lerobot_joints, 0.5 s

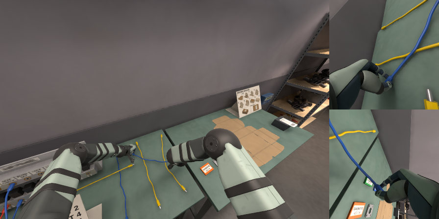R joints 108 -14 33 88 59 20 -3, 555 -96 953, 11 -50 -86, 99 13 5, 3, tips 13 29 104, 13 50 105, 5 38 52, -9 36 47. L joints 87 33 33 68 4 10 -61, 606 305 834, 5 12 -99, -97 25 -2, 3, tips 13 -28 104, 14 -49 105, 6 -37 58, -8 -33 52. Torso joints 847. Base. Camera 144 12 1598, 81 9 -58, 11 -99 0
{"right_j1.pos": 107.7, "right_j2.pos": -14.0, "right_j3.pos": 32.5, "right_j4.pos": 88.2, "right_j5.pos": 58.6, "right_j6.pos": 20.4, "right_j7.pos": -2.8, "right_grip.pos": 3, "right_thumb_x.pos": 13.3, "right_thumb_y.pos": 28.6, "right_thumb_z.pos": 104.5, "right_index_x.pos": 13.4, "right_index_y.pos": 49.8, "right_index_z.pos": 105.3, "right_middle_x.pos": 5.3, "right_middle_y.pos": 37.9, "right_middle_z.pos": 52.2, "right_ring_x.pos": -8.6, "right_ring_y.pos": 36.5, "right_ring_z.pos": 46.6, "left_j1.pos": 87.0, "left_j2.pos": 33.1, "left_j3.pos": 33.3, "left_j4.pos": 68.0, "left_j5.pos": 3.9, "left_j6.pos": 9.9, "left_j7.pos": -60.5, "left_grip.pos": 3, "left_thumb_x.pos": 12.9, "left_thumb_y.pos": -27.7, "left_thumb_z.pos": 104.3, "left_index_x.pos": 14.1, "left_index_y.pos": -48.9, "left_index_z.pos": 105.3, "left_middle_x.pos": 5.5, "left_middle_y.pos": -36.8, "left_middle_z.pos": 58.0, "left_ring_x.pos": -8.2, "left_ring_y.pos": -33.4, "left_ring_z.pos": 52.1, "t1.pos": 847.5, "forward.pos": 0.0, "left.pos": 0.0, "turn_left.pos": 0.0}

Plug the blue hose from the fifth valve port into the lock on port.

{"right_j1.pos": 109.6, "right_j2.pos": -13.3, "right_j3.pos": 33.1, "right_j4.pos": 90.3, "right_j5.pos": 58.6, "right_j6.pos": 20.3, "right_j7.pos": -2.8, "right_grip.pos": 0, "right_thumb_x.pos": 14.4, "right_thumb_y.pos": 39.7, "right_thumb_z.pos": 101.2, "right_index_x.pos": 14.3, "right_index_y.pos": 38.9, "right_index_z.pos": 101.6, "right_middle_x.pos": 5.2, "right_middle_y.pos": 38.0, "right_middle_z.pos": 52.2, "right_ring_x.pos": -8.6, "right_ring_y.pos": 36.6, "right_ring_z.pos": 46.7, "left_j1.pos": 89.2, "left_j2.pos": 34.0, "left_j3.pos": 32.9, "left_j4.pos": 70.5, "left_j5.pos": 4.8, "left_j6.pos": 10.5, "left_j7.pos": -60.5, "left_grip.pos": 0, "left_thumb_x.pos": 13.7, "left_thumb_y.pos": -39.0, "left_thumb_z.pos": 100.6, "left_index_x.pos": 15.5, "left_index_y.pos": -37.8, "left_index_z.pos": 101.3, "left_middle_x.pos": 5.6, "left_middle_y.pos": -36.9, "left_middle_z.pos": 53.6, "left_ring_x.pos": -8.1, "left_ring_y.pos": -33.4, "left_ring_z.pos": 48.8, "t1.pos": 847.5, "forward.pos": 0.0, "left.pos": -0.1, "turn_left.pos": 0.0}
